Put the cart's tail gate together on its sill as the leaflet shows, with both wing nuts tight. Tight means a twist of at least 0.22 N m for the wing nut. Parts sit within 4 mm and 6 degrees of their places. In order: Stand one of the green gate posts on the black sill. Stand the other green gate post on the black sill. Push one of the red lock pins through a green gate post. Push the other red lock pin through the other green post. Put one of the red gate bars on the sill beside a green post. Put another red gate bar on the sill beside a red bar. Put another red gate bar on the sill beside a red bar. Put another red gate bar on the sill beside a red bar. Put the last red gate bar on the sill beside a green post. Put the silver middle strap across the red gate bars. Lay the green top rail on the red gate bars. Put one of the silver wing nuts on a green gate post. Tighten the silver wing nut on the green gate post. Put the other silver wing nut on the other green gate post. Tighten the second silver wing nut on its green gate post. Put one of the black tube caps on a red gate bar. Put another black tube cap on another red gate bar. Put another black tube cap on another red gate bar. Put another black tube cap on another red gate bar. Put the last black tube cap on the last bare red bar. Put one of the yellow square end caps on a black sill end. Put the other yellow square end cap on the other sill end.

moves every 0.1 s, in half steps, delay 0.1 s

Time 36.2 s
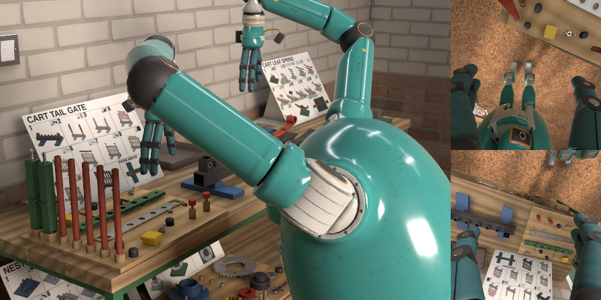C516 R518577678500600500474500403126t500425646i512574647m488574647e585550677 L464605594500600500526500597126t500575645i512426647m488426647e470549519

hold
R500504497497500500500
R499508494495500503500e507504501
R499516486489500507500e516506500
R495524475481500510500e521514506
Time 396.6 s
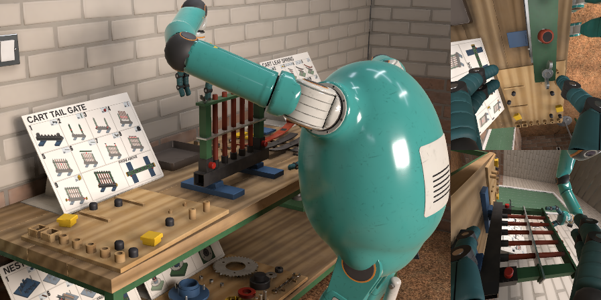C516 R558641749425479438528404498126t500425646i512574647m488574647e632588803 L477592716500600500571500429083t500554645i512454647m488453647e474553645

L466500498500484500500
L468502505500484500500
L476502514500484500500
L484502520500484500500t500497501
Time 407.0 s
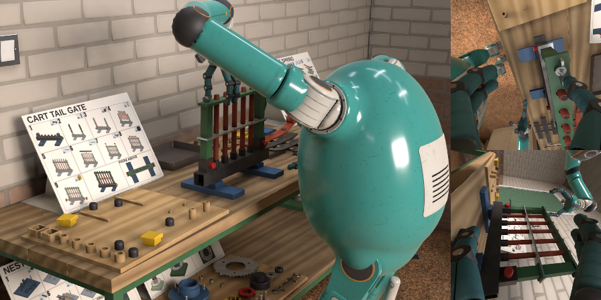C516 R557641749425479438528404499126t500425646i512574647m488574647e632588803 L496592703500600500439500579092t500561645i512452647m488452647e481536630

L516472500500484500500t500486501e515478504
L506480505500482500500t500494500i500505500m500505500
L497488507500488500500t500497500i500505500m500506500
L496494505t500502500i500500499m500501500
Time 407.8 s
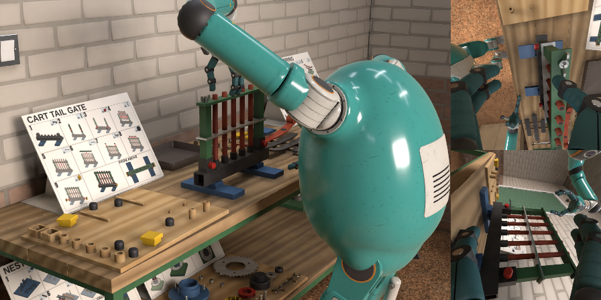C516 R558641749425479437528404498126t500425646i512574647m488574647e632588803 L498586704500600500430500571073t500546646i512456647m488456647e484533631

L502508488500486500500
L499512489500482500500
L495516493500482500500
L493520497500482500500
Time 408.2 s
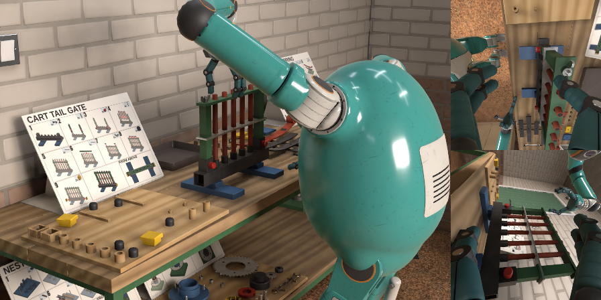C516 R558641749425479437528404498126t500425646i512574647m488574647e632588803 L498588702500600500422500563080t500549646i512453646m488452647e484533629

L491522498500482500500
L490516500500484500500
L489508501500486500500
L486502501500486500500
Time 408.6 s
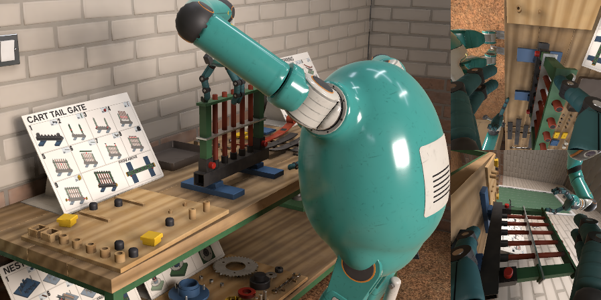C516 R558641749425479437528404498126t500425646i512574647m488574647e632588803 L496592702500600500415500553080t500549646i512452646m488452647e483534628

L485500503500486500500
L485498509500486500500
L486498511500486500500
L485500516500486500500
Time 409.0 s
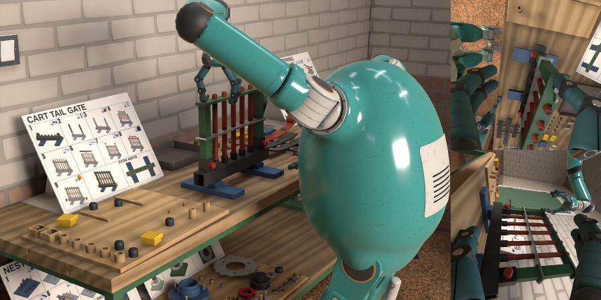C516 R558641749425479437528404498126t500425646i512574647m488574647e632588803 L493592703500600500410500543077t500547646i512452646m488452647e483534629

L485500519500486500500t500504499
L488502521502486501500t500507499
L490502525502486501500t500510499
L491502526502488501500t500514500
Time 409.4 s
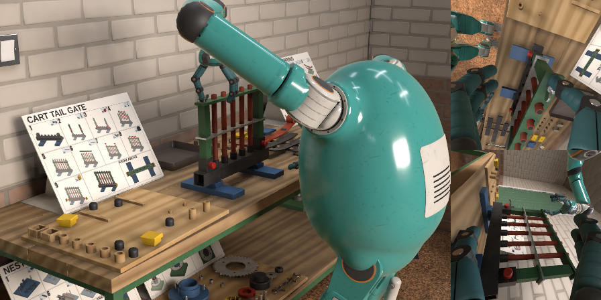C516 R558641749425479437528404498126t500425646i512574647m488574647e632588803 L492592706500600500406500533070t500539645i512452646m488452647e483534632

L494504526502492501500t500516500
L496502520502496501500t500518500
L496500517501498498500t500520500
L496496515501498498500t500521499
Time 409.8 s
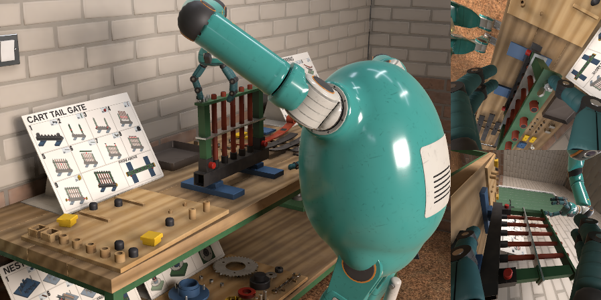C516 R558641748425479437528404498126t500425646i512574647m488574647e632588803 L491592708500600499403500525071t500541645i512452646m488452647e483533634

L494492511503496500500t500522499
L491482511502494501500t500522498
L490474512502490501500t500512499i500502500m500502500
L492474516503484503500t500502499i500503500
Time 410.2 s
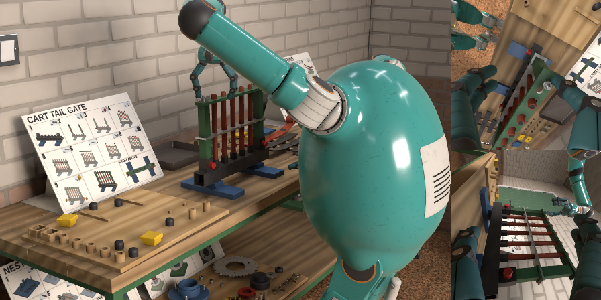C516 R558641749425479437528404498126t500425646i512574647m488574647e632588803 L491590708500600499402501519082t500551646i512452646m488452647e484533635

L497480513500478500500t500487500i500506500m500505500
L495486509500470500500t500484500i500507500m500507500e512486507
L493496505500466500500t500492500i500507500
L491500505500464500500t500493500i500512500m500512500
